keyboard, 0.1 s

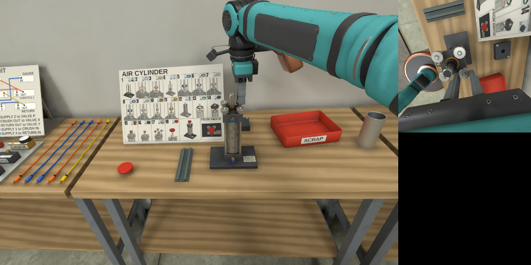R 102 313 641, 0 100 0, 4 0 100, 23. Base. Camera 539, -5 56 83, 100 9 0

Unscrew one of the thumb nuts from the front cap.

> w1 q12 x5
